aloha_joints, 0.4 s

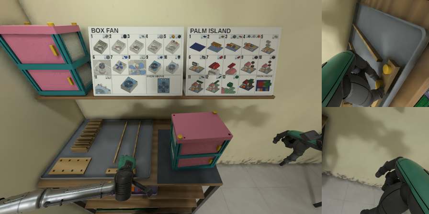R joints 83 124 -100 120 -107 37 -152, 301 -538 1001, 3 7 -100, 93 -37 0, 49, tips 15 3 125, 15 90 125, 6 43 74, -10 40 66, -21 39 60. L joints 46 44 -96 118 -4 -86 62, 365 144 830, 15 48 -86, -95 31 0, 5, tips 15 -32 125, 16 -61 126, 6 -44 69, -10 -41 61, -21 -40 55. Torso joints 354. Base. Head -6 36. Camera 101 -9 1425, 79 -9 -61, -11 -99 0
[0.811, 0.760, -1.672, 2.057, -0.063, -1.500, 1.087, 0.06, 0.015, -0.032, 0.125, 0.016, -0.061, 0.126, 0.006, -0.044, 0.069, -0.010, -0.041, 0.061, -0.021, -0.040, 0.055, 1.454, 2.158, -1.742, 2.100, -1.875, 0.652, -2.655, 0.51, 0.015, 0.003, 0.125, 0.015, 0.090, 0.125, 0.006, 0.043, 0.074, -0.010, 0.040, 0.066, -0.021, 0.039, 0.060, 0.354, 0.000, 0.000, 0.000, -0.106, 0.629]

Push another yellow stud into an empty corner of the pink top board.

[0.825, 0.765, -1.676, 2.073, -0.053, -1.511, 1.086, 0.00, 0.015, -0.038, 0.123, 0.016, -0.055, 0.124, 0.006, -0.044, 0.069, -0.010, -0.041, 0.061, -0.021, -0.040, 0.055, 1.454, 2.159, -1.740, 2.101, -1.874, 0.653, -2.656, 0.50, 0.015, 0.003, 0.125, 0.015, 0.090, 0.125, 0.006, 0.043, 0.074, -0.010, 0.040, 0.066, -0.021, 0.039, 0.060, 0.354, 0.000, 0.000, 0.000, -0.106, 0.628]
